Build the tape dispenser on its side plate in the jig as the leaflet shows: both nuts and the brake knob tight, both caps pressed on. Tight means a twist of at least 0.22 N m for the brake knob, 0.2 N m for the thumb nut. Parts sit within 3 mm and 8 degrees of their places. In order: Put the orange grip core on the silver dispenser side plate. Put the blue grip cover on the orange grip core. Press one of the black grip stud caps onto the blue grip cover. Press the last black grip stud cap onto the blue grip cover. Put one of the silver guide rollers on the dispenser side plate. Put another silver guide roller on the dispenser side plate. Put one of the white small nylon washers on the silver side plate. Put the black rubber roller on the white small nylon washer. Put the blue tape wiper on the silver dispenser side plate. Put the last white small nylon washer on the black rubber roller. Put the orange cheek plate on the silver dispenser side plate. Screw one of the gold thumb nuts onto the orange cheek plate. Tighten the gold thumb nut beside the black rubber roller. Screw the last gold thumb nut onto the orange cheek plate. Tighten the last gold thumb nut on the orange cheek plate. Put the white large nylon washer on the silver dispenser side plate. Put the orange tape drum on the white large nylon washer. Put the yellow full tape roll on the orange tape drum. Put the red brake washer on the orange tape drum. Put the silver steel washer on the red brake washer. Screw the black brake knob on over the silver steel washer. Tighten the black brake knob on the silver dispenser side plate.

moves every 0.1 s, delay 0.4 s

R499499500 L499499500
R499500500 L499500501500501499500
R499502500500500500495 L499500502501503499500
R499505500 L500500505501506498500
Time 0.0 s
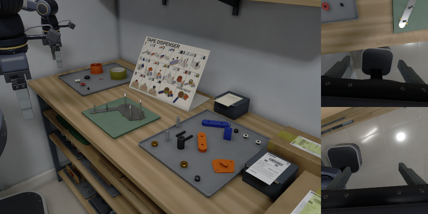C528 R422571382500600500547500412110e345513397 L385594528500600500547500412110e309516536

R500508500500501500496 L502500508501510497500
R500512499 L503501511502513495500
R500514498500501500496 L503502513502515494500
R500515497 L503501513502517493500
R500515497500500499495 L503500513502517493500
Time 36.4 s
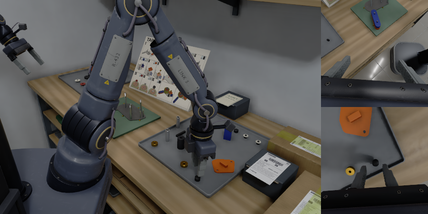C528 R529644406499600500528500404036e488519409 L364597519557582496493500400110e315532446

R499504499
hold
hold
hold
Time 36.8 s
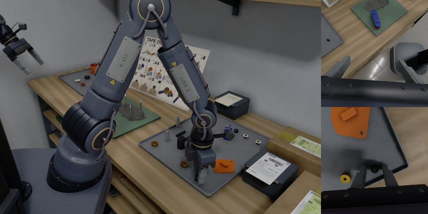C528 R529649406500600500528500404036e493522413 L364597519557582496493500400110e315532446

R499498498500500500492
R498497498500500500471
hold
hold
hold
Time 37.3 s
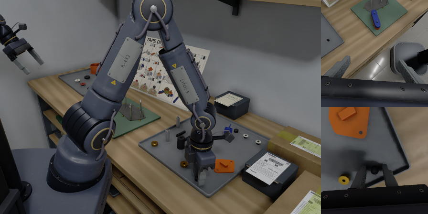C528 R529650406500600500528500404036e493522413 L364597519557582496493500400110e315532446

R500500499
hold
hold
R500496500
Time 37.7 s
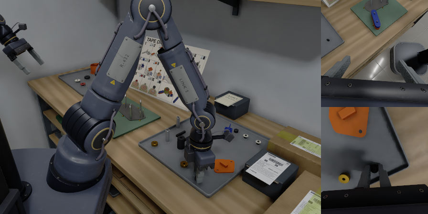C528 R528649405500600500528500404017e493521413 L364597519557582496493500400110e315532446

R499491500
R499483500
R499475500
R495471504
R489470510
R482470516
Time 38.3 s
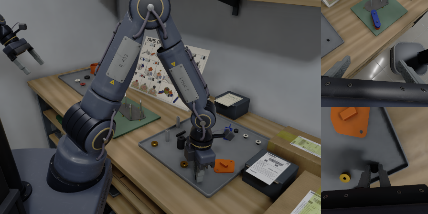C528 R528646406500600500528500404017e489519410 L364597519557582496493500400110e315532446

R478471521
R474474525
R470479529
R468486532
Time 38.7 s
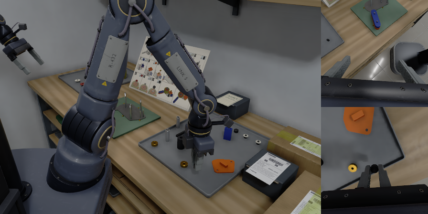C528 R525635409500600500528500404017e479514392 L364597519557582496493500400110e315532446

R467493533
R467496534
R466497535
R465497535
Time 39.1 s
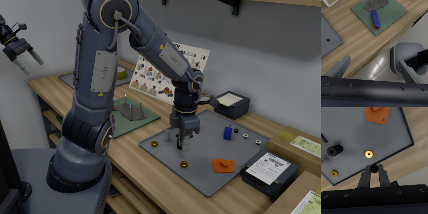C528 R512624422500600500528500404017e474514378 L363597519557582496493500400110e315532447

R465497534
R465497535
R466498535
R466499536
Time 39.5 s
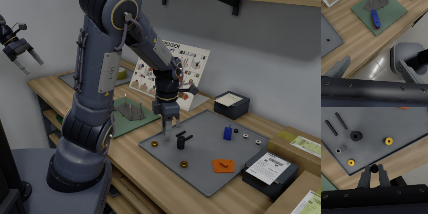C528 R499623437500600500528499404017e477514381 L364597519557582496493500400110e315532447

R465498537
R466497537
R466496537
R467497536
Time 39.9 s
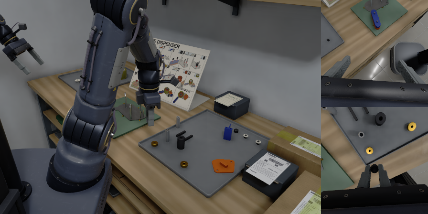C528 R485622452500600499528499404017e480514392 L363597519557582496493500400110e315532446

R466498535
R466499534
R466499534
R467498536
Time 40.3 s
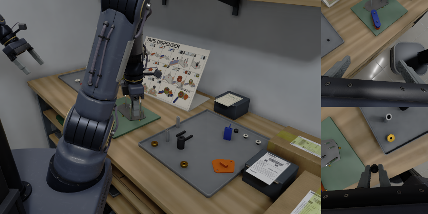C528 R472621466500600500528500404017e480514407 L363597519557582496493500400110e315532446

R468498540
R470499541
R473501540
R474501541
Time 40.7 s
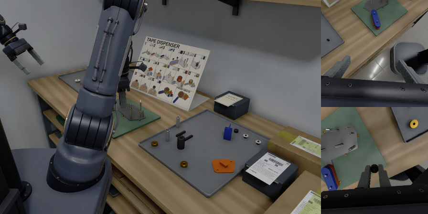C528 R457621483500600500528500404017e475517422 L363597519557582496493500400110e315532446

R475500542
R479502538
R482505534
R488509523
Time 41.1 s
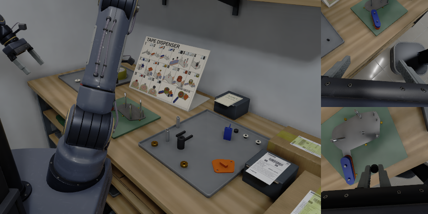C528 R445621501500600499528500404017e468522438 L363597519557582496493500400110e315532446

R493511514
R498513505
R501514500
R501514498
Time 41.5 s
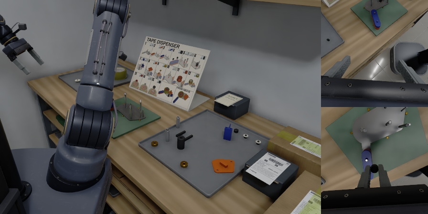C528 R438623514500600500528500404017e462529450 L363597519557582496493500400110e315532446

R501512499
R501508500
R501505500
hold
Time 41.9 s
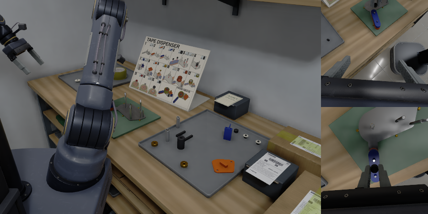C528 R437628517500600500528500404017e461531453 L363597519557582496493500400110e315532446

hold
hold
R500501499
R500503499
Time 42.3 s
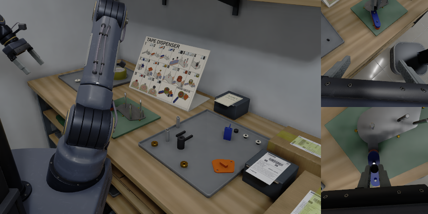C528 R437632517500600500528500404017e461532454 L363597519557582496493500400110e315532446

R500505500
R501506500
R501506500
R501505499
R501505499
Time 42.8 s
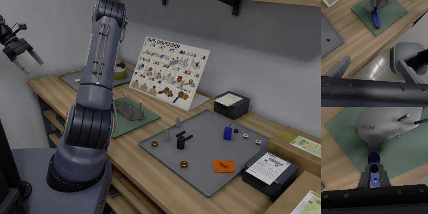C528 R437633517500600500528500404017e460533455 L363597519557582496493500400110e315532446

R501504499
R500503499
R500503499
R500503499
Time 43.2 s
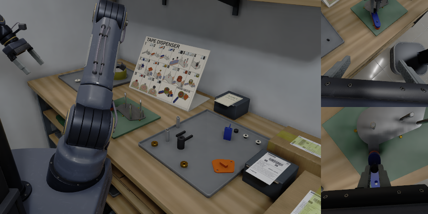C528 R437636517500600500528500404017e460534456 L363597519557582496493500400110e315532446

R501503499e503504503
R501503499
R501503499
R501503499
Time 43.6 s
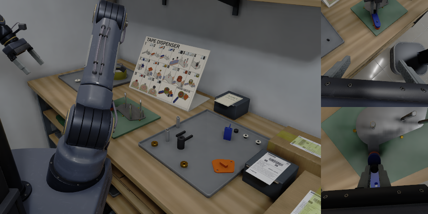C528 R437637517500600500528500404017e460534457 L363597519557582496493500400110e315532446

R501503499
R501503499
R501504498
hold
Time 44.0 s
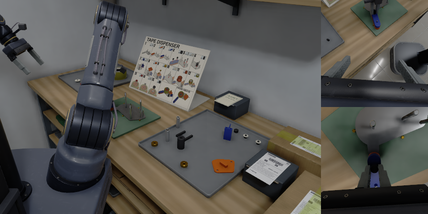C528 R437639517500600500528500404017e461535457 L363597519557582496493500400110e315532446

hold
hold
R501504499
R501505499
R500506499
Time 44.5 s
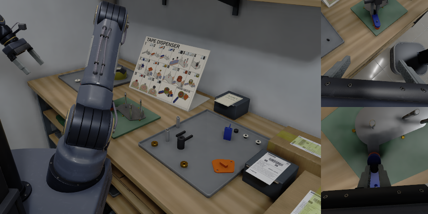C528 R437639517500600500528500404017e461535457 L363597519557582496493500400110e315532446

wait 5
R500505500
R500504500
R500503500
R500501500
R500500500
R500498500
hold
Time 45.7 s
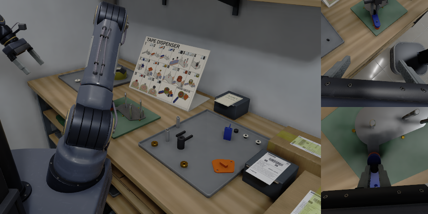C528 R437639517500600500528500404017e461536457 L363597519557582496493500400110e315532446

hold
R500498500501500500519
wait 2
R500498500500500500500
hold
R500500498
R500498498
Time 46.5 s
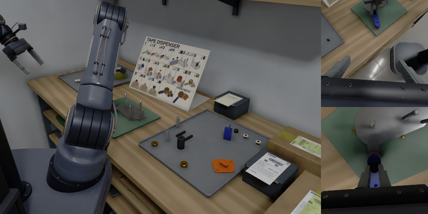C528 R437638518500600501528501404032e461535457 L363597519557582496493500400110e315532446

R501493498
R501486498
R502478497
R507472494
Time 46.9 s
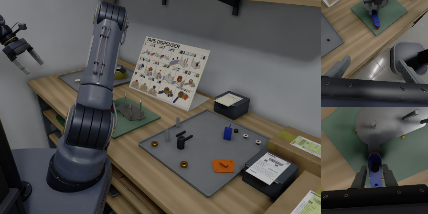C528 R437638517500600500528500404036e461535457 L363597519557582496493500400110e315532446

R515471489
R526474484
R536479481
R542486481
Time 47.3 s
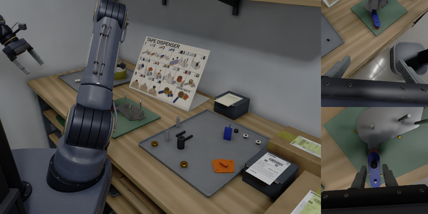C528 R438629516500600500528500404036e462531453 L363597519557582496493500400110e315532446

R546491483
R547497485
R549500486
R549502487
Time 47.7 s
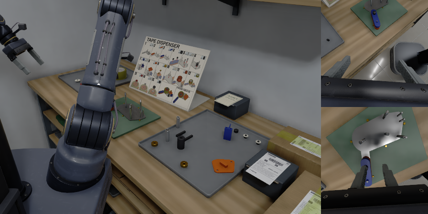C528 R453621509500600501528501404036e469525443 L363597519557582496493500400110e315532446

R547502488
R548501487
R550499487
R550498486
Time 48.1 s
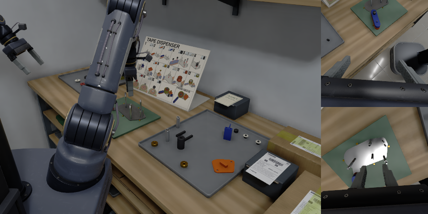C528 R471621504500600500528500404036e477523436 L363597519557582496493500400110e315532446

R548499485
R546500485
R545501486e515504494
R546501486
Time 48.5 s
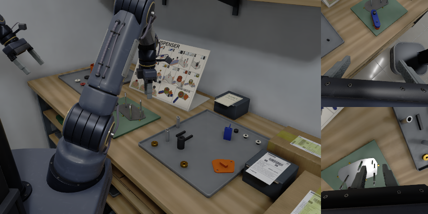C528 R494621498499600500528500404036e483523431 L363597519557582496493500400110e315532446

R548502484
R548501485
R549500486
R550500487
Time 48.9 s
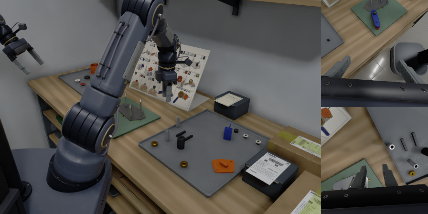C528 R511622492499600500528500404036e489524427 L364597519557582496493500400110e315532446

R547500488
R546499488
R546500486
R546500485
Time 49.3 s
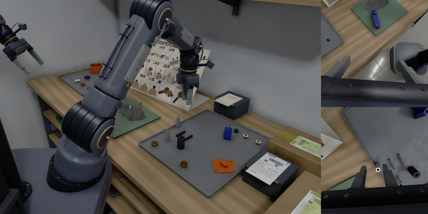C528 R531622486499600500528500404036e495527427 L364597519557582496493500400110e315532446

R547500486
R546503487
R543509487
R538516489
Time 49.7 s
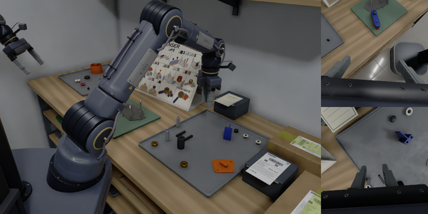C528 R553622480499600500528500404036e501533428 L364597519557582496493500400110e315532446

R533523492
R525526495
R518527497
R510524499
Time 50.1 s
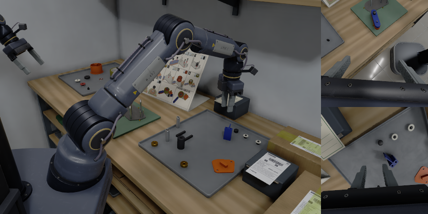C528 R569626476499600500528500404036e510543431 L364597519557582496493500400110e315532446

R504521499
R500517499
R499517499
R499517499
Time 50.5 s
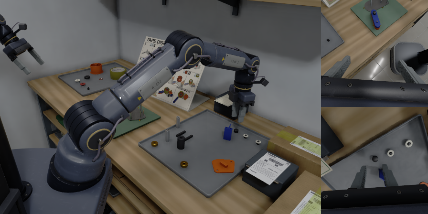C528 R577637475499600500528500404036e516553433 L364597519557582496493500400110e315532446

R499514499
R499510499
R500506499
R500503499
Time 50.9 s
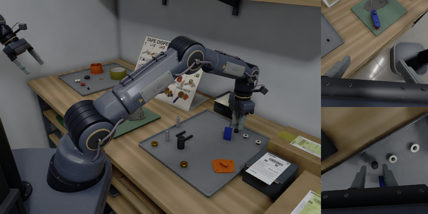C528 R578646474499600500528500404036e518557434 L364597519557582496493500400110e315532446

hold
hold
hold
hold
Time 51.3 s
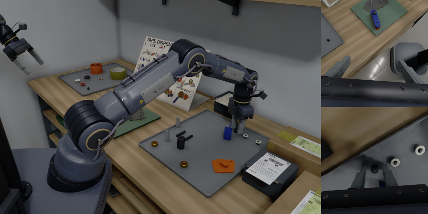C528 R578649474500600500528500404036e518558434 L364597519557582496493500400110e315532446

hold
R498498500
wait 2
R499499499
hold
R499499499500500500492
R499500498
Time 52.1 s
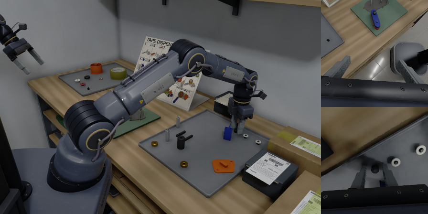C528 R577649475500600500528500404036e518558435 L364597519557582496493500400110e315532446

R499501498500500500472
R499501498
R499500499
hold
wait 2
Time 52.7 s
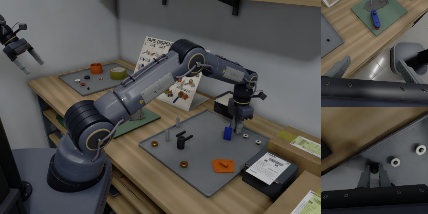C528 R577649474500600500528500404017e518558434 L364597519557582496493500400110e315532446

R499496499
R500490498
R500479499
R500470499
R498464500
R495461500
R486462501
